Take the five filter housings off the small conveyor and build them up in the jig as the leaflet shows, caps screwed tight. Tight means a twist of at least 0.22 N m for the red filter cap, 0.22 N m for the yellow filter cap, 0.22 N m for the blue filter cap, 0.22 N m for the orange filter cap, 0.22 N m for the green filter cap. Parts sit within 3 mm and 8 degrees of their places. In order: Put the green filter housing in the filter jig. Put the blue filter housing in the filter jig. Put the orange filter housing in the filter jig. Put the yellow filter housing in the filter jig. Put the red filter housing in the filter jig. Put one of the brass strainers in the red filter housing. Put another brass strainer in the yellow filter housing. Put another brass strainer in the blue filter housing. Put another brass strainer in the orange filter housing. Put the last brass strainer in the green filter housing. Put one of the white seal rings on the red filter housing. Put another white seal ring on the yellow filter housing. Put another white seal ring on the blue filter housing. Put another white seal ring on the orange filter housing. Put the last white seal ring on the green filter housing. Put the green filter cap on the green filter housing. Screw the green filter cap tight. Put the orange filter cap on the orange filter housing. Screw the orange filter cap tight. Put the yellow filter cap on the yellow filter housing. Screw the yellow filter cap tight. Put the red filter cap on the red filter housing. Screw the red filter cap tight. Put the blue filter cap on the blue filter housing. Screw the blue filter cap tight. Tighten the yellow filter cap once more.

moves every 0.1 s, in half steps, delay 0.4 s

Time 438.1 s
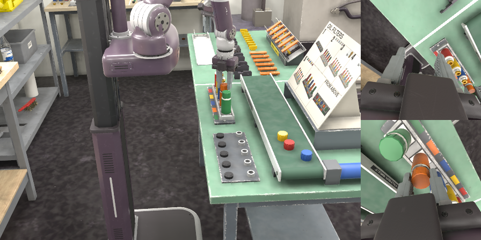C529 R536677646500600500412500548033e516556625 L527645731500600500568500427057e502527707

hold
hold
R498496500500494500500
R498498500500454500500
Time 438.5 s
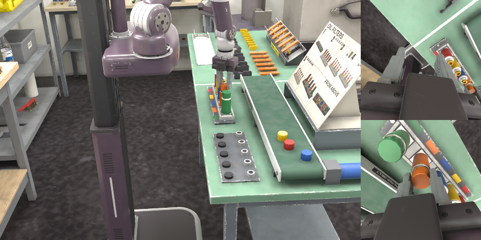C529 R536677645500600500412500548049e516556626 L527645731500600500568500427057e501527707

R498498498500410500500
R498500498502386500500
R498500498502382500500
R498500498502384500500
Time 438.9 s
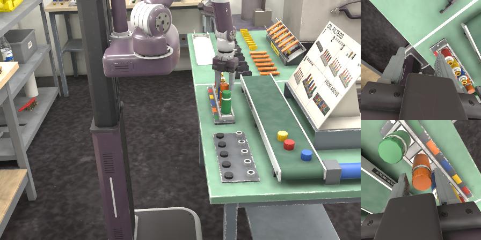C529 R536677645500600500410500543049e516556626 L527645731500600500568500427057e501527707

R498498498500384500500
R498498498500384502500
R498500498500384502500
R498500498502384500500
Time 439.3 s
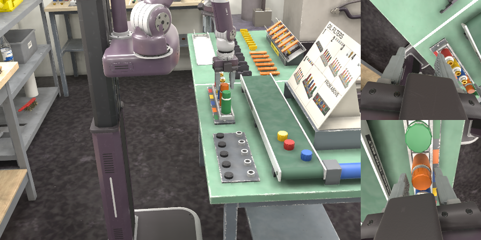C529 R536678645500600500407500464049e516556626 L527645731500600500568500427057e501527707

R498498498502382500500
R498498498500382502500
R498498498500384502500
R498500500502384500500
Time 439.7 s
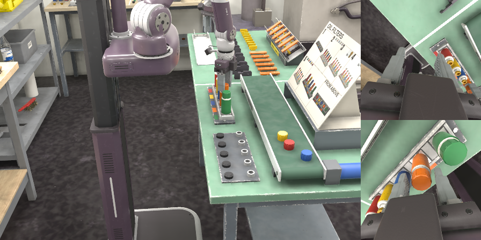C529 R536678645500600500476500403049e516557626 L527645731500600500568500427057e501527707

R498500498502384500500
R498498498500384500500
R498498498500382500500
R498498498502382500500
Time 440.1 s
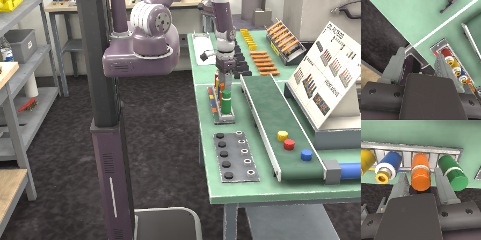C529 R536678645500600500549500413049e516557626 L527645731500600500568500427057e501527707

R498498498502384500500
R498498498500384500500
R498498498500384500500
R498500498500384500500
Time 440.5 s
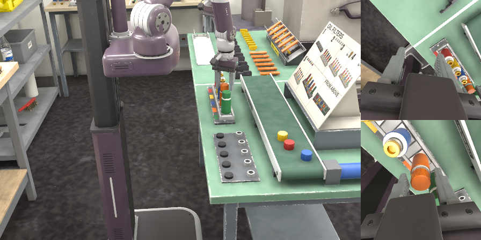C529 R536678646500600500598500480049e516557626 L527645731500600500568500427057e501527707

R498500498500392500460
R498498498500430500460
R498498498502474500460
R498498498502496500500
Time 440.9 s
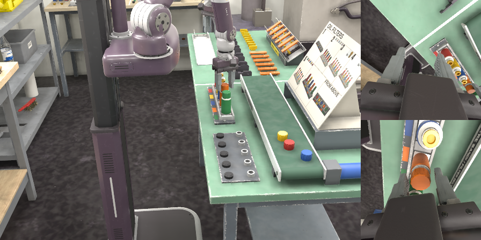C529 R536678645500600500580500561049e516557626 L527645731500600500568500427057e501527707

R498498498500508500500
R498498500500548500500
R498498500500592500500
R498498498500612500500
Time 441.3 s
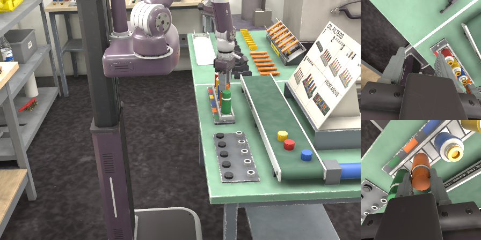C529 R536678645500600500548500588033e516557626 L527645731500600500568500427057e501527707

R498500498500616498500
R498500498498616498500
R500500498498616500500
R500500498500618500500
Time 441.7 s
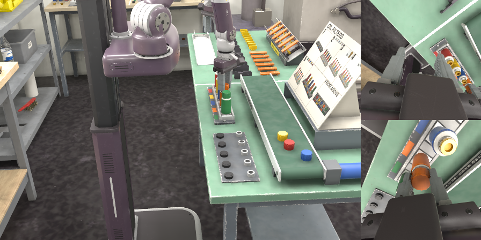C529 R536678645500600500581500559033e517557626 L527645731500600500568500427057e501527707

R500500498500618498500
R500500498498616498500
R500500498498616498500
R500500498498616498500
